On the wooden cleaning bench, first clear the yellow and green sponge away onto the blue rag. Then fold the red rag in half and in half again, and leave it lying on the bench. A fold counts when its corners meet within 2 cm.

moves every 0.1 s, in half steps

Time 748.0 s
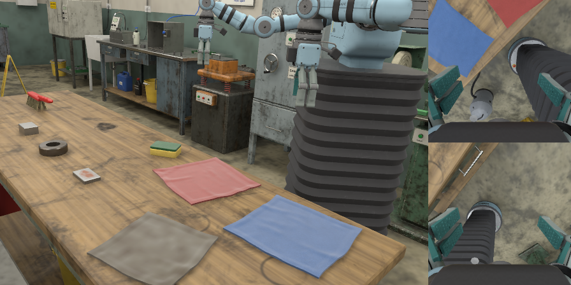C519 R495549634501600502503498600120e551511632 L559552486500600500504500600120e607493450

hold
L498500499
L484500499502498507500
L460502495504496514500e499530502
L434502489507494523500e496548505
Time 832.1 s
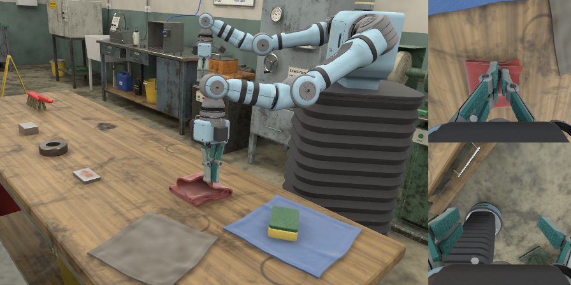C519 R494567634501600502503498600120e551528632 L504601471500599487422492438004e561547495

L485524489502508513500
L486526491502508513500
L488526492501508511500
L490520492501506509514
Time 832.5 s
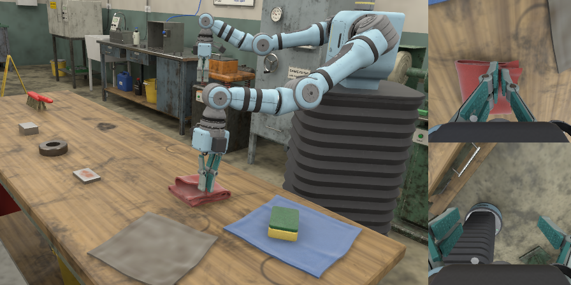C519 R495566634501600502503498600120e551528632 L501607468492599488419486443004e562548494

L490508492499502508500
L488498492496500507526
L488496492496500507500
L490496492496500505500
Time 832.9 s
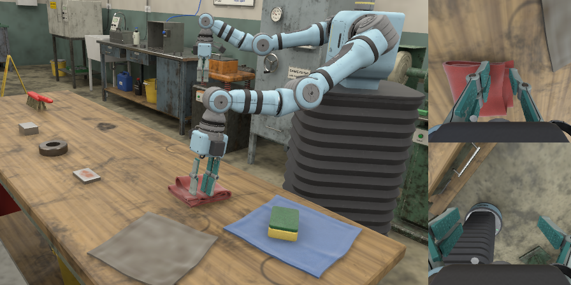C519 R495567634501600502503498600120e551528632 L499608467486598487420481444034e563548493

L494496494
hold
hold
L500500500
hold
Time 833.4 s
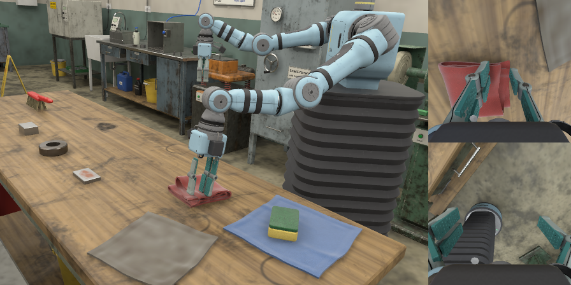C519 R495567634501600502503498600120e551528632 L498607466486598486420480444034e562547493

hold
L501474498501512503500
L499450496502528507500
L503454492499542510500
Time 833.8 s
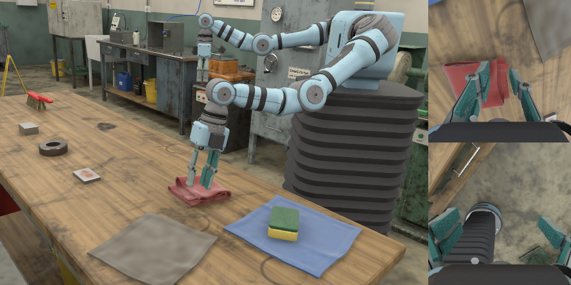C519 R494567634501600502503498600120e551528632 L497600465480597489413477455034e564549491

L508470488494554513500
L511482487491562514500
L513490487491564514500
L513494487491564516500
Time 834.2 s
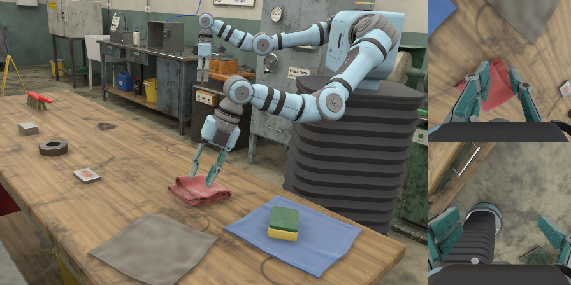C519 R495566634501600502503498600120e551528632 L499597462467594493406467494034e574553482

L511496487489564515500
L511496487486564516500
L512496489485562520500
L512498489482560522500
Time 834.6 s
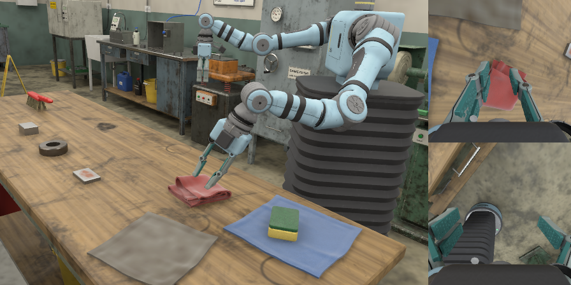C519 R494567634501600502503498600120e551528632 L501596459454589502419457541034e585553474

L513498487480558523500
L511498487477558524500
L511500487477556526500
L511500487476556528500
